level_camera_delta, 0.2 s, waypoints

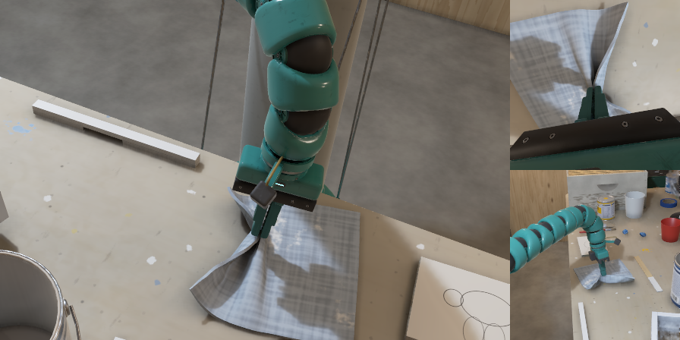R 66 696 561, -15 99 -8, -98 -13 17, 2. Camera 745, 6 72 69, 100 -8 0

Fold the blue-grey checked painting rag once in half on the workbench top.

R500500500500500500498
